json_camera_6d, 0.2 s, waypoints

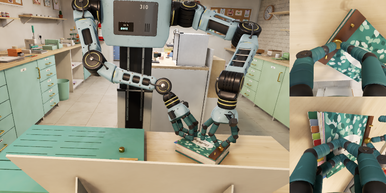R 180 153 773, 47 87 -10, 64 -42 -64, 0, tips 18 0 127, 19 7 132, -19 8 133, -19 1 128. L 269 160 711, -4 95 32, -100 -7 6, 6, tips 19 12 131, 19 -10 128, -19 -56 131, -19 56 131. Base. Camera 441, 4 -94 -33
{"right": {"position": [0.180, 0.153, 0.773], "rotation": [0.606, -0.238, 0.759, 0.639, -0.422, -0.643], "gripper": 0.000, "thumb": [0.018, 0.000, 0.127], "index": [0.019, 0.007, 0.132], "middle": [-0.019, 0.008, 0.133], "ring": [-0.019, 0.001, 0.128]}, "left": {"position": [0.269, 0.160, 0.711], "rotation": [-0.080, 0.318, -0.945, -0.996, -0.067, 0.061], "gripper": 0.006, "thumb": [0.019, 0.012, 0.131], "index": [0.019, -0.010, 0.128], "middle": [-0.019, -0.056, 0.131], "ring": [-0.019, 0.056, 0.131]}, "base": [0.000, 0.000, 0.000]}

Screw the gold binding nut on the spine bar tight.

{"right": {"position": [0.180, 0.156, 0.773], "rotation": [0.607, -0.238, 0.758, 0.640, -0.419, -0.644], "gripper": 0.000, "thumb": [0.018, 0.016, 0.117], "index": [0.019, -0.029, 0.105], "middle": [-0.019, -0.029, 0.105], "ring": [-0.019, 0.028, 0.108]}, "left": {"position": [0.275, 0.165, 0.712], "rotation": [-0.368, 0.301, -0.880, -0.929, -0.160, 0.334], "gripper": 0.019, "thumb": [0.016, 0.026, 0.133], "index": [0.019, -0.011, 0.129], "middle": [-0.019, -0.056, 0.132], "ring": [-0.019, 0.055, 0.131]}, "base": [0.000, 0.000, 0.000]}
